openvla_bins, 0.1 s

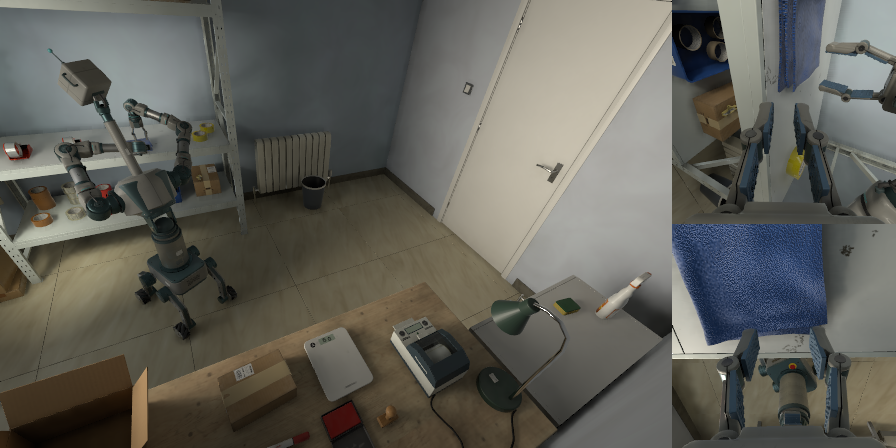R -1302 -574 2048, -13 74 66, 88 -22 42, 50. L -1226 -479 1957, -42 -18 89, -11 -96 -24, 20. Base. Camera 1941, 9 -77 -63

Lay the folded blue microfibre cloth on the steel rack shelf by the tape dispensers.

128 129 129 128 127 127 80 128 128 128 128 128 128 54 128 128 128
